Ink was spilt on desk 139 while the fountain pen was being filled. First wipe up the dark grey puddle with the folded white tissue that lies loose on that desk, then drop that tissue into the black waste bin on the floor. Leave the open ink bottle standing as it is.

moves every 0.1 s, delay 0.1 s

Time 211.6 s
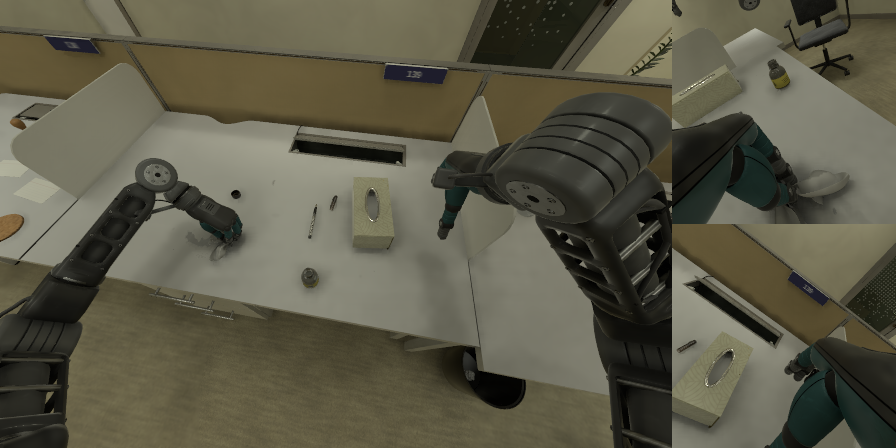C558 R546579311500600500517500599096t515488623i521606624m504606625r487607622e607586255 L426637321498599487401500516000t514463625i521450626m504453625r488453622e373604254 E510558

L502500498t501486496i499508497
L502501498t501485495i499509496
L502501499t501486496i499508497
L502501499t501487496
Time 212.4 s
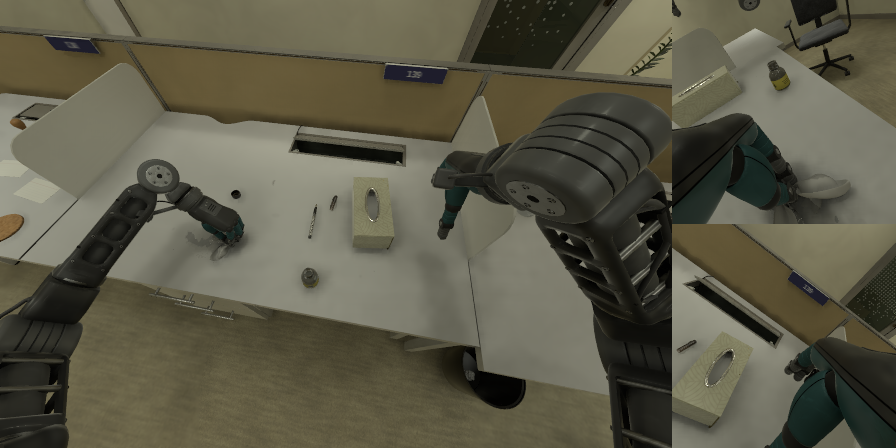C558 R546579311500600500517500599096t515488623i521606624m504606625r487607622e607586255 L427637321498599487401501516000t515463626i522450626m504452625r488453622e373605253 E510558

hold
L499499500
L499497500501500500500t501483494
L498494501502500500500t501485495i498509496
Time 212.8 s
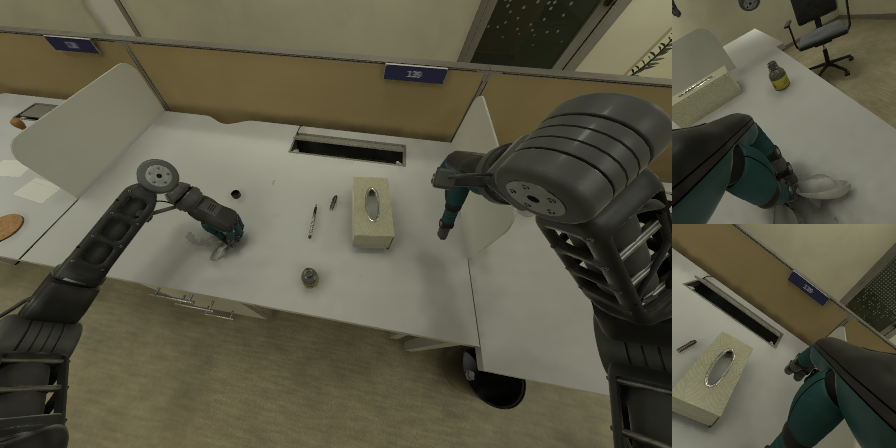C558 R546579311500600500517500599096t515488623i521606624m504606625r487607622e607586255 L427637321498599487401500516000t515462626i522449626m504452626r488453622e373604253 E510558

L496492501503500500500
L495489501503500500500
L495488502504500499500i499510496
L493489503505500499500
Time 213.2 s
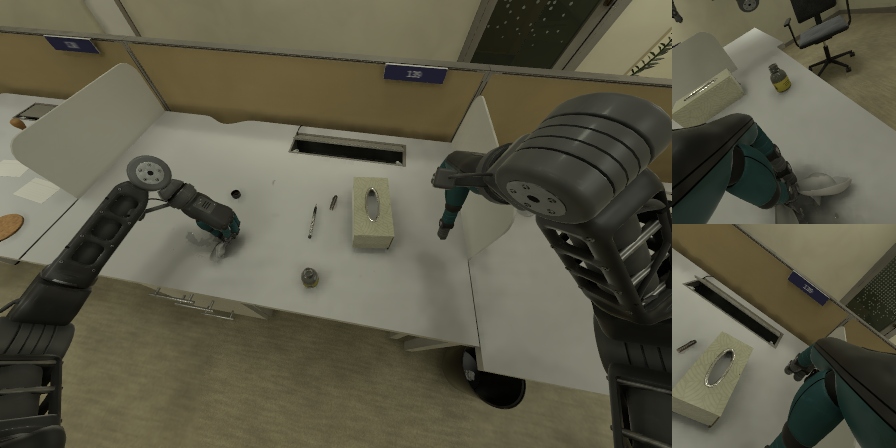C558 R546579311500600500517500599096t515488623i521606624m504606625r487607622e607586255 L425633321499600492401500516000t515462626i521449626m504452626r488453622e371602252 E510558

L491492504505500499500t502484495
L490494505505500499500
L490495505506500499500i498511496
L490496506506500499500
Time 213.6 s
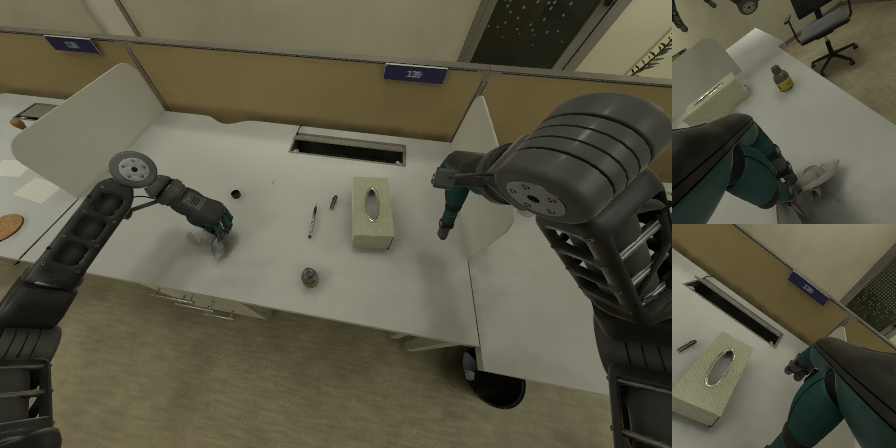C558 R546579311500600500517500599096t515488623i521606624m504606625r487607622e607586255 L421630324500600500401500516000t515462626i522449626m504452626r488453622e369600250 E510558

L489497506506500499500
L488498506507500499500
L488500505507500499500t502483494
L489501506507500499500
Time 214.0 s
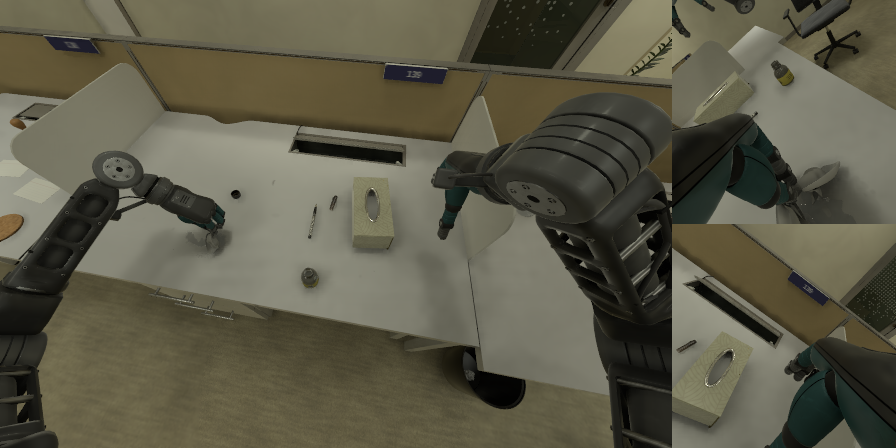C558 R546579311500600500517500599096t515488623i521606624m504606625r487607622e607586255 L416629326502600510401500516000t514463626i521450626m504452626r488453622e366599247 E510558

L489502506506500499500
L490502505505500499500
L491502504505500499500e495495494
L493502503504500499500
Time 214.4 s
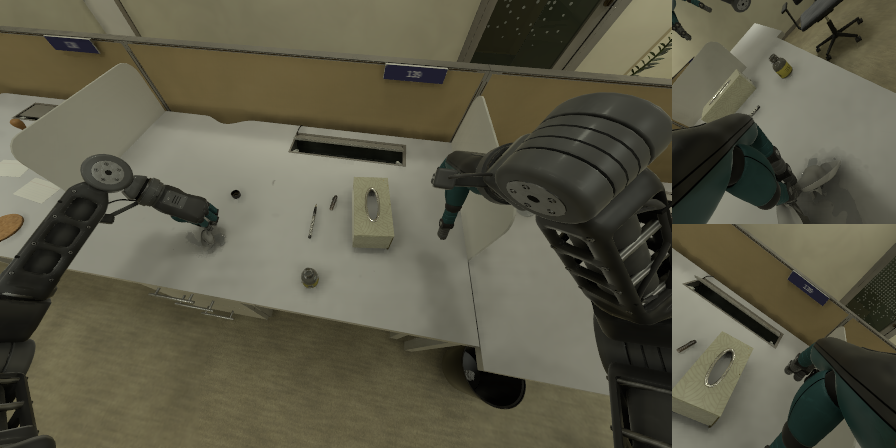C558 R546579311500600500517500599096t515488623i521606624m504606625r487607622e607586255 L412630329503598518401500517000t514463626i521450626m504452626r488453622e364597244 E510558

L495502502503500500500
hold
L500500501
hold
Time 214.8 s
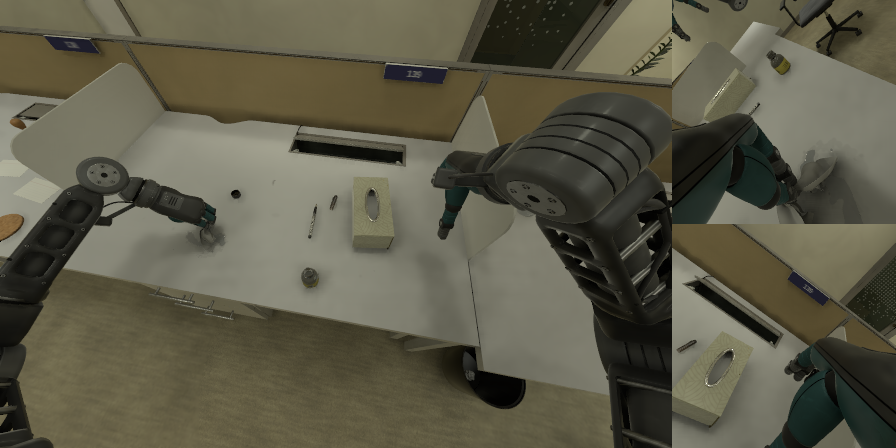C558 R546579311500600500517500599096t515488623i521606624m504606625r487607622e607586255 L411630330503598521401500517000t514463626i521450626m504452626r488453622e364597243 E510558

hold
L500500500499498500500
L500500500499495499500
L500500499499493499500
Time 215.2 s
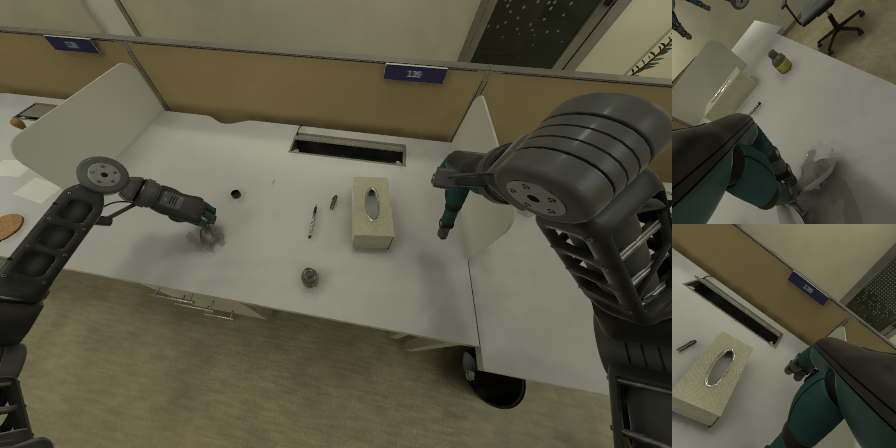C558 R546579311500600500517500599096t515488623i521606624m504606625r487607622e607586255 L411630330503598520401500513000t514463626i521450626m504452626r488453622e364597243 E510558

L499501499498491499500
L499501499497488499500
L500501500496486499500
L500501500496486499500
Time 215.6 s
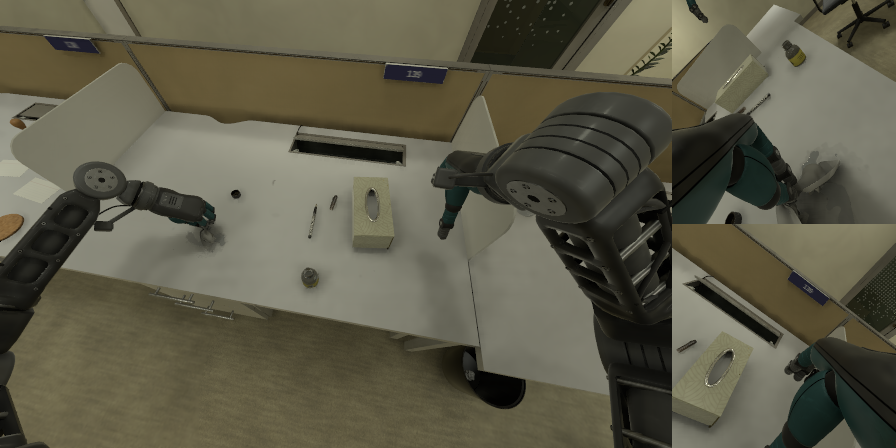C558 R546579311500600500517500599096t515488623i521606624m504606625r487607622e607586255 L410631329501599516400502496000t514463626i521450626m504452626r488453622e362595240 E510558

L500500500497486499500
L499500499497486499500
L499500499496486499500
L499501500496486499500
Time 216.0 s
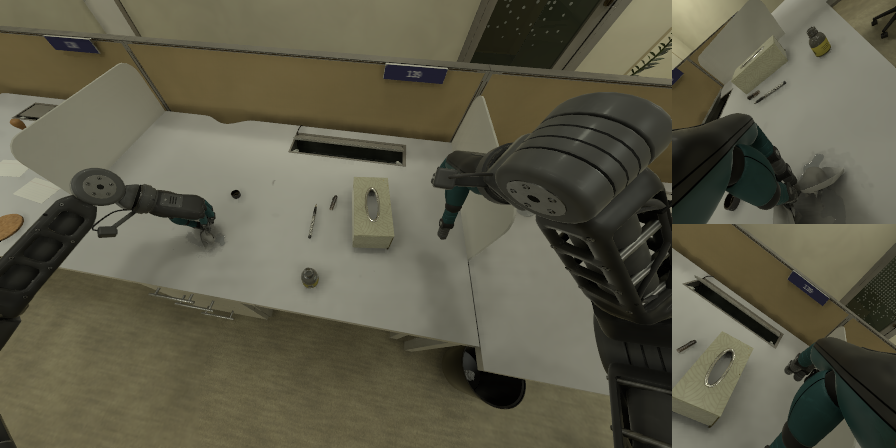C558 R546579310500600500517500599096t515488623i521606624m504606625r487607622e607586255 L410631329500599511403503475000t514463626i521450625m504452626r488453622e360593237 E510558

L499501500497486499500
L499501500497486499500e495490493
L499501500496485499500
L499501500496485500500
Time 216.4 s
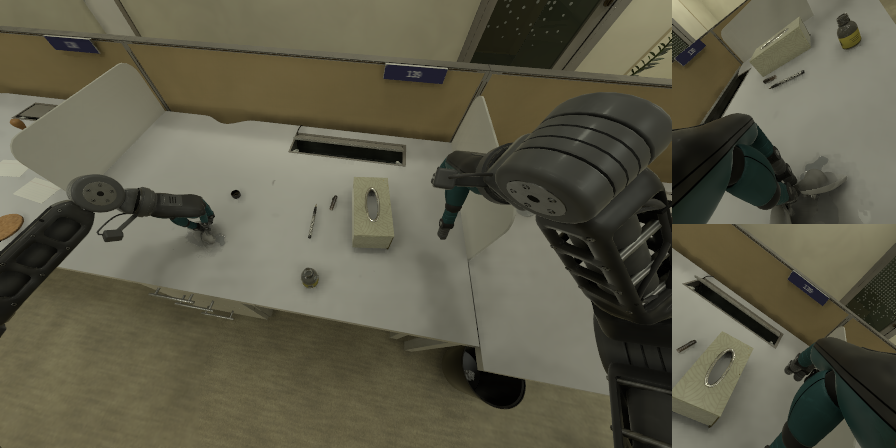C558 R546579310500600500517500599096t515488623i521606624m504606625r487607622e607586255 L410631329500600505411502455000t514463626i521450625m504452626r488453622e358589234 E510558

L499501499497486499500
L499501499497487499500
L498503499497488499500
L499504500499491500500
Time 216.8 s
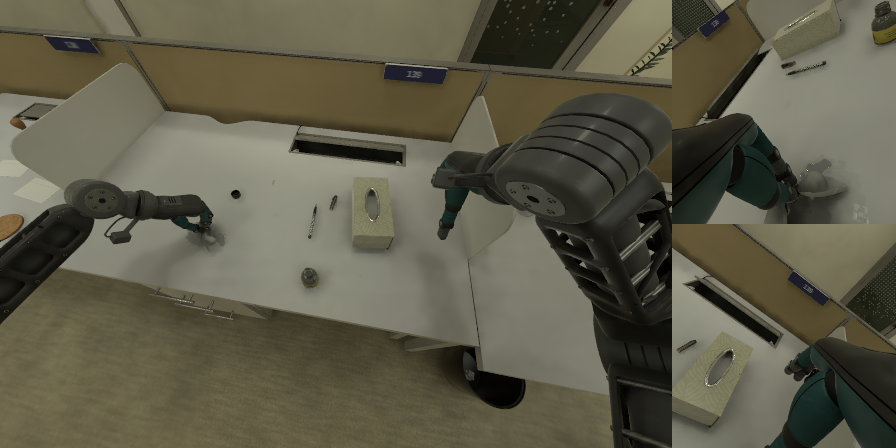C558 R546579310500600500517500599096t515488623i521606624m504606625r487607622e607586255 L409632328500600500421500438000t514463626i521450625m504452626r488453622e357588232 E510558

L499505499500494500500
L500504499500496500500
L500503498500497500500
L500502499
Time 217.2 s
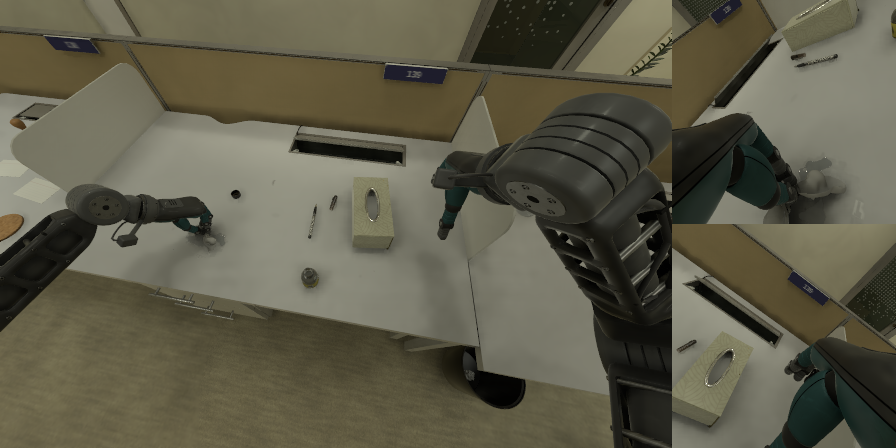C558 R546579311500600500517500599096t515488623i521606624m504606625r487607622e607586255 L409634328500600500426500433000t514463626i521450625m504452626r488453622e357589230 E510558

hold
hold
hold
L500501500
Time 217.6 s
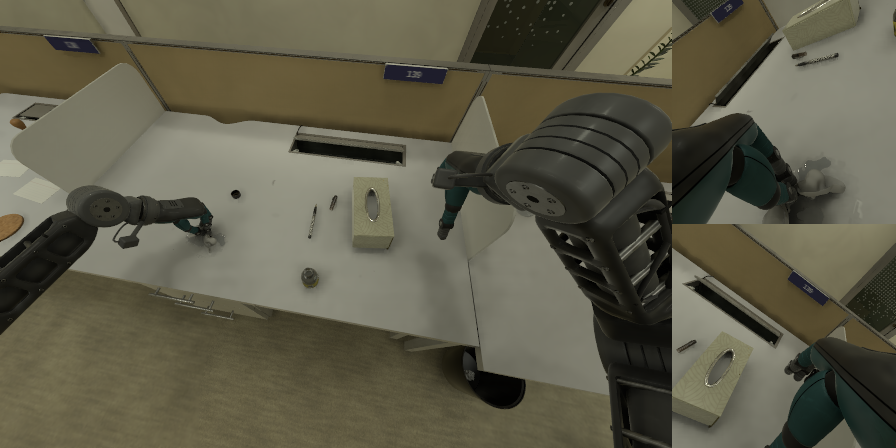C558 R546579311500600500517500599096t515488623i521606624m504606625r487607622e607586255 L409634328500600500426500433000t514463626i521450625m504452626r488453622e357590230 E510558

L500503500
L500504500
L500504500
L500504500
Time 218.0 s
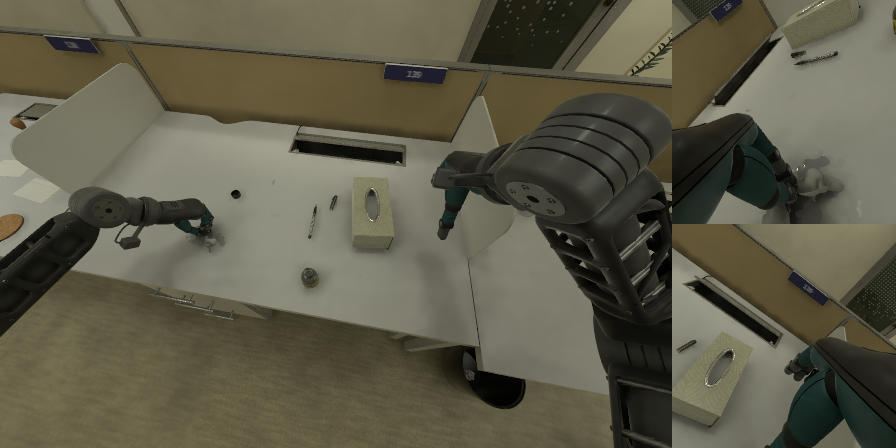C558 R546579311500600500517500599096t515488623i521606624m504606625r487607622e607586255 L409635328500600500426500433000t514463626i521450625m504452626r488453622e357590230 E510558

L500505500
L500505500
L500504500
L500504500
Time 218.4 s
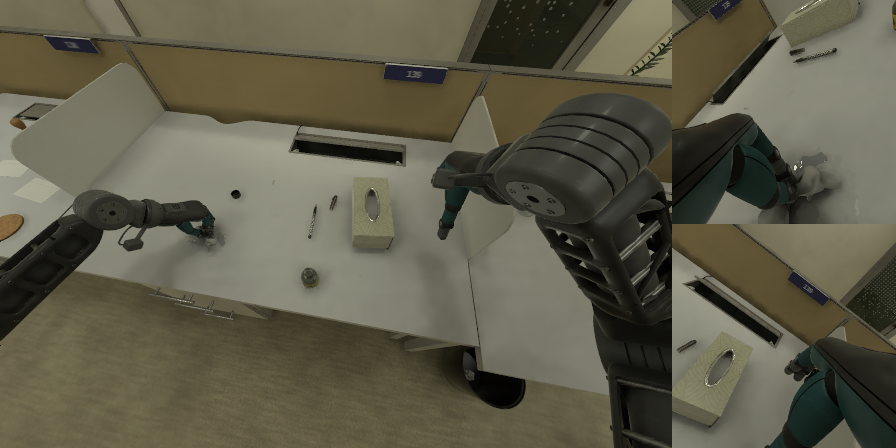C558 R546579311500600500517500599096t515488623i521606624m504606625r487607622e607586255 L409637328500600500426500433000t514463626i521450625m504452626r488453622e358591230 E510558

L500505500
L500500500
hold
hold
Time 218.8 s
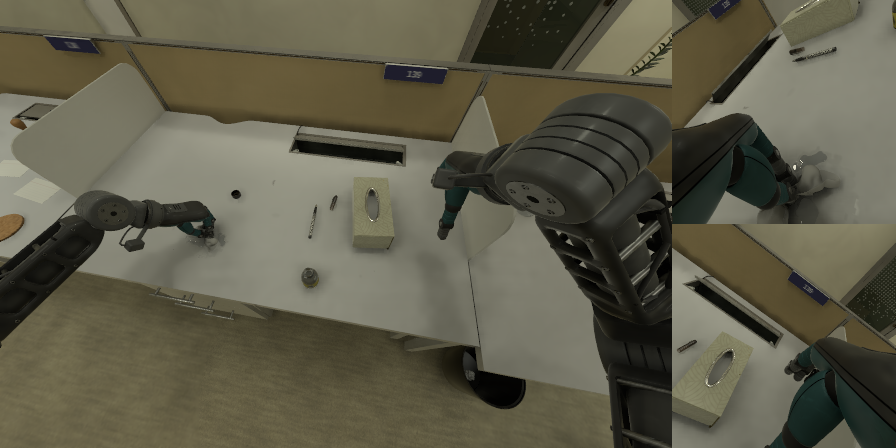C558 R546579311500600500517500599096t515488623i521606624m504606625r487607622e608586255 L409637328500600500426500433000t514463626i521450625m504452626r488453622e358591230 E510558

hold
hold
hold
L500500499
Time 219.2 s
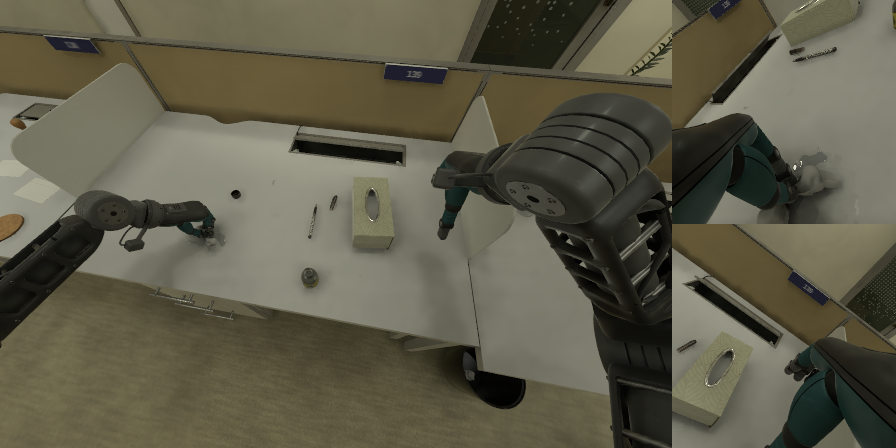C558 R546579311500600500517500599096t515488623i521606624m504606625r487607622e607586255 L409637328500600500426500433000t514463626i521450625m504452626r488453622e358591230 E510558

L500500498
L500501497
L500501497
L499501497
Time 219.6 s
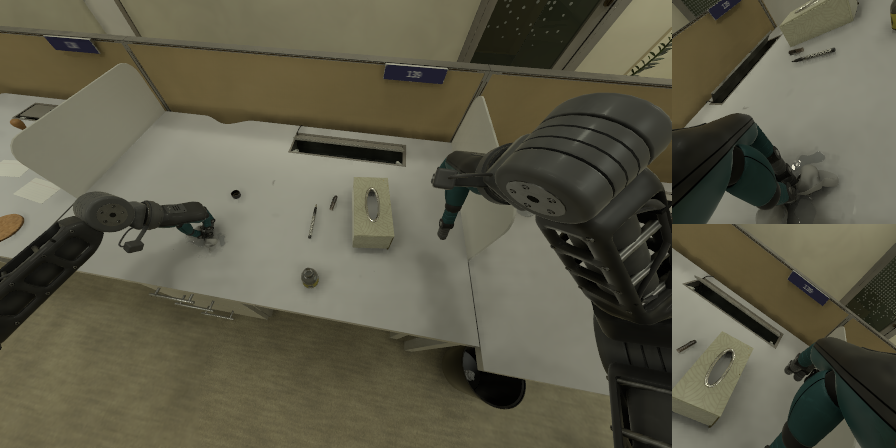C558 R546579311500600500517500599096t515488623i521606624m504606625r487607622e607586255 L409637327500600500426500433000t514463626i521450625m504452626r488453622e358592229 E510558

L499501497
L500501497
L500501497
L499501497
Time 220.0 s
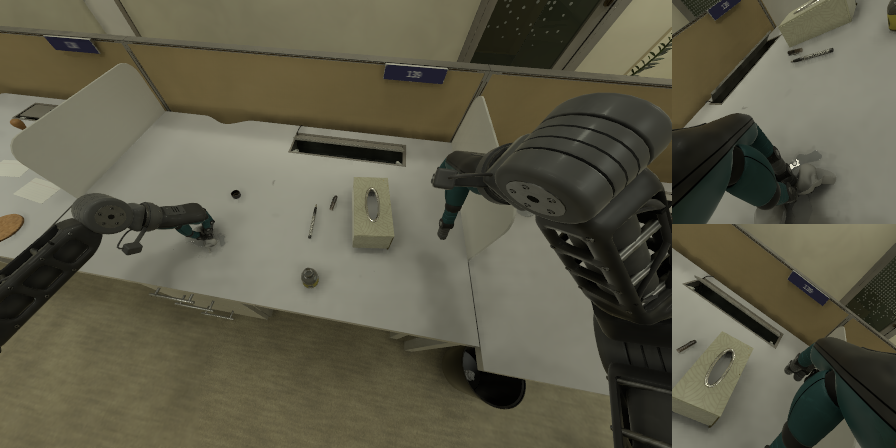C558 R546579311500600500517500599096t515488623i521606624m504606625r487607622e607586255 L409638326500600500426500433000t514463626i521450625m504452626r488453622e358592227 E510558

L499501496
L499501496
L500501496
L500500497
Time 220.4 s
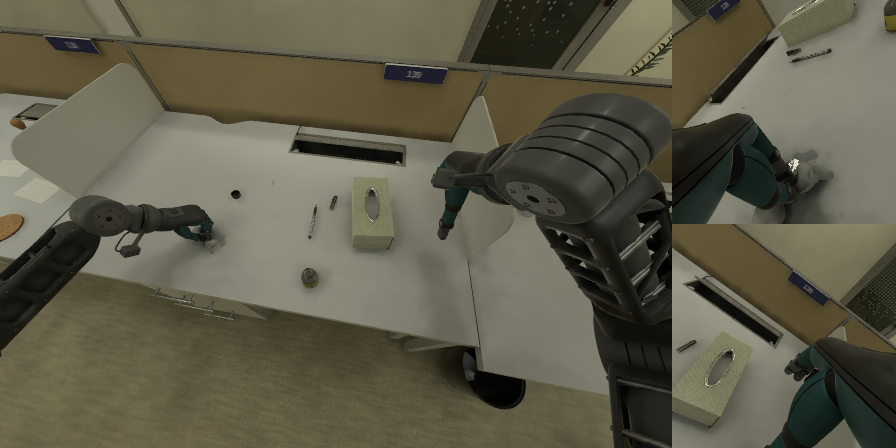C558 R546579311500600500517500599096t515488623i521606624m504606625r487607622e607586255 L408638324500600500426500433000t514463626i521450625m504452626r488453622e358594226 E510558

L500500497
L500500497
L500500497
L500500497
